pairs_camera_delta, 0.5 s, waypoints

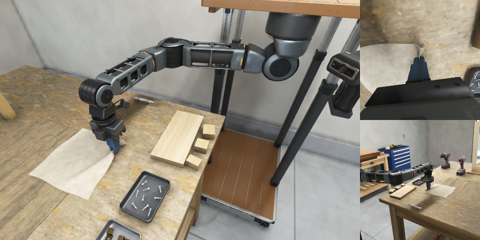R -229 95 682, 1 76 65, 94 22 -26, 2. Camera 538, -1 -76 -65

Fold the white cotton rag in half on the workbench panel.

position x=+62 y=-12 z=+13 rotation rx=+0.0 ry=+0.3 rz=-0.3 grip=-2
